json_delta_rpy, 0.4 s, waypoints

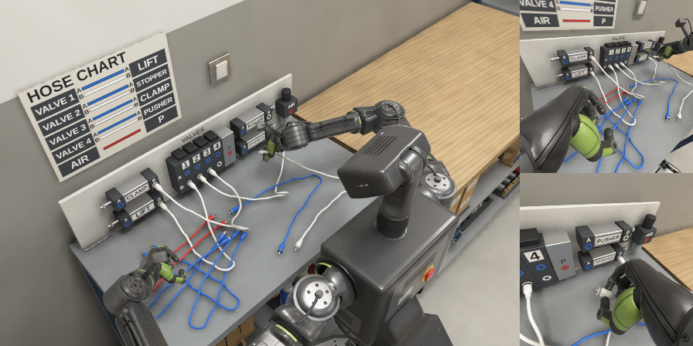R 570 -123 125, 33 32 -89, 69 -72 -1, 3, tips 18 33 106, 19 58 108, 6 45 63, -10 43 56, -22 42 50. L 362 341 182, -17 -65 -74, -97 26 -1, 14, tips 17 -26 107, 17 -68 108, 7 -44 74, -10 -41 66, -21 -39 60. Base. Camera -284 616 1147, 55 -46 -70, -67 -74 -4

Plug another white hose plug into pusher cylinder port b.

{"right": {"position": {"x": 31.3, "y": -75.2, "z": 14.5}, "rotation": {"roll": 0.5, "pitch": 0.3, "yaw": -22.6}, "grip": 0.00, "thumb": {"thumb_x": 0.4, "thumb_y": 6.4, "thumb_z": -2.5}, "index": {"index_x": 1.5, "index_y": -8.7, "index_z": -4.7}, "ring": {"ring_x": -0.1, "ring_y": 0.2, "ring_z": -0.1}, "little": {"little_x": 0.4, "little_y": 0.0, "little_z": -0.1}}, "left": {"position": {"x": 0.6, "y": 0.1, "z": -0.5}, "rotation": {"roll": 0.1, "pitch": 0.0, "yaw": 0.0}, "thumb": {"thumb_x": 0.9, "thumb_y": -0.3, "thumb_z": 0.1}, "index": {"index_x": -0.4, "index_y": 0.1, "index_z": 0.0}, "middle": {"middle_x": 0.0, "middle_y": 0.0, "middle_z": -0.5}, "little": {"little_x": 0.2, "little_y": 0.0, "little_z": 0.1}}, "base": {"forward": -0.1, "left": 0.0, "turn_left": 0.0}}
